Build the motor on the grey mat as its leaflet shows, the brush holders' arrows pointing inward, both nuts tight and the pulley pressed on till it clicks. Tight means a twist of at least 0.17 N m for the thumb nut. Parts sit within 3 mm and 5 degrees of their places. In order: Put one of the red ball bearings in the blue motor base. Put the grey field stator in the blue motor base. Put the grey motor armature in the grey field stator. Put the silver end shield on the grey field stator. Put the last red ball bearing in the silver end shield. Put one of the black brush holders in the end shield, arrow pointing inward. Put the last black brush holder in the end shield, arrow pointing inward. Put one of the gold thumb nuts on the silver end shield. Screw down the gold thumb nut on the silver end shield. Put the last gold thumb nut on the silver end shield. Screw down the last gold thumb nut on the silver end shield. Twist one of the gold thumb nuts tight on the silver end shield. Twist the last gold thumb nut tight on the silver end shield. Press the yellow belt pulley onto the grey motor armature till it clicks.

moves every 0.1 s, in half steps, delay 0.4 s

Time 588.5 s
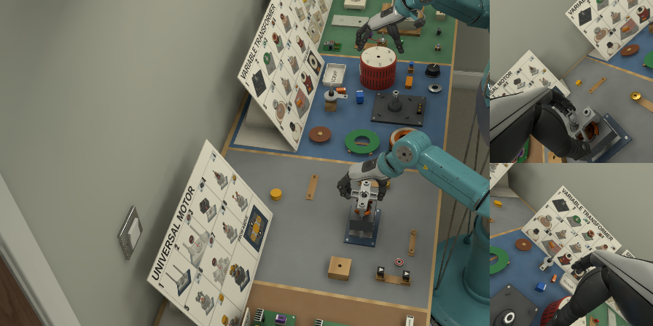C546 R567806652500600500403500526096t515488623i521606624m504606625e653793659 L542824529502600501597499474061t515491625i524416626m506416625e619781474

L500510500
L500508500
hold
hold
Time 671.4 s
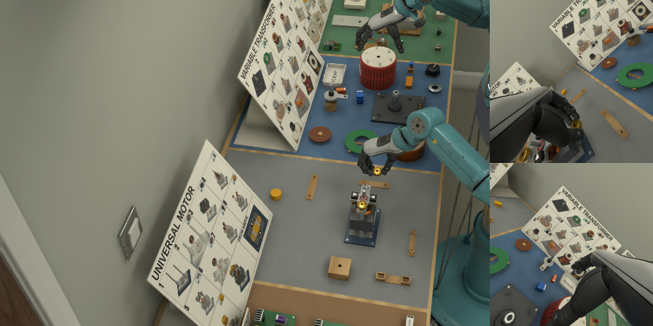C546 R567806652500600500403500526096t515488623i521606624m504606625e653793659 L552824550500600500597500475016t515468625i524438626m506437626e620789487

hold
L499502497
hold
hold
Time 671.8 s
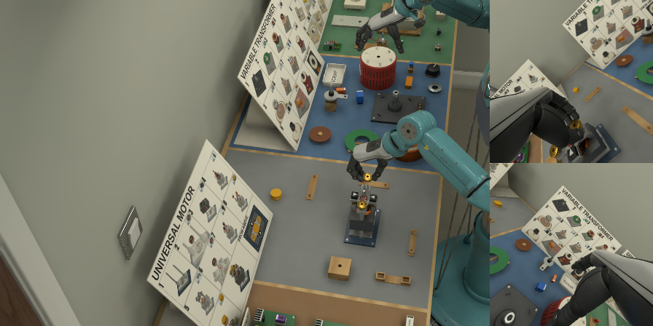C546 R567806652500600500403500526096t515488623i521606624m504606625e653793659 L545818539501600500597499475016t515469624i524438625m506438625e615784478

hold
L500500500497500501500
L499502502494500504500
L501504503491500505500
L501506503491500505500
L499506502492500503500
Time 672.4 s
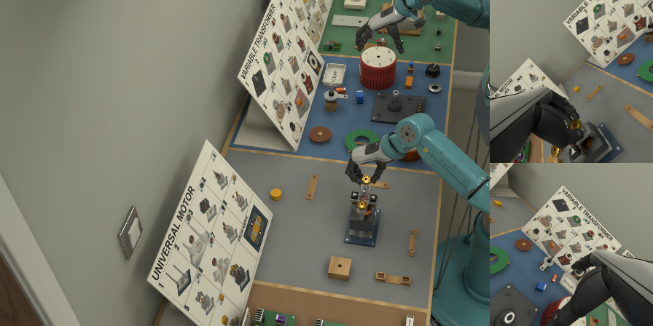C546 R567806652500600500403500526096t515488623i521606624m504606625e653793659 L544818538501600500597499475016t515469624i524438625m506438625e615783478

L500508500495500502500
L500508500
L500506500499500502500
L500506500
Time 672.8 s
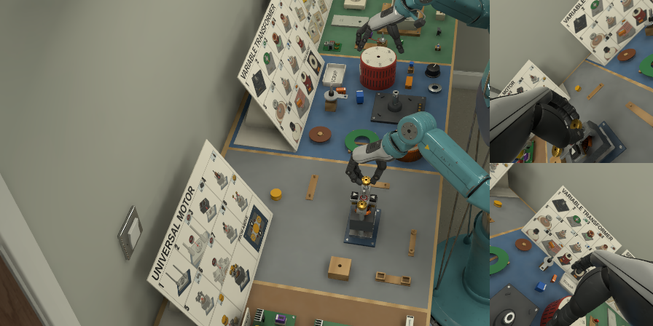C546 R567806652500600500403500526096t515488623i521606624m504606625e653793659 L544819538497600494597501475016t515469624i524438625m506438625e615784479

L500506500
L500504500
L500504500
Lt502485496
